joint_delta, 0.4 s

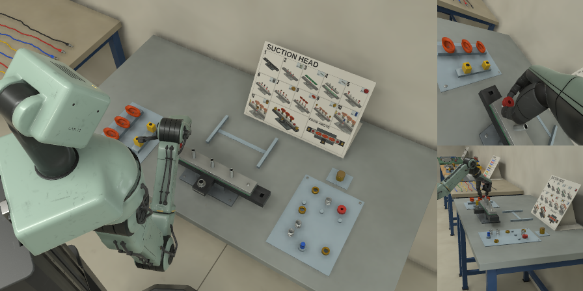R joints -53 4 124 5 -91 -7, 338 401 128, 0 -1 -100, 48 88 0, 12, tips 20 36 148, 21 79 150, 8 54 76, -14 51 68. Torso joints 730. Base. Camera 104 -464 1326, 24 54 -81, 89 -45 -4

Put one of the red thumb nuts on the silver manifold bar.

R498490486493523508488t501513497i502486496m500500500r500500500 B500500500
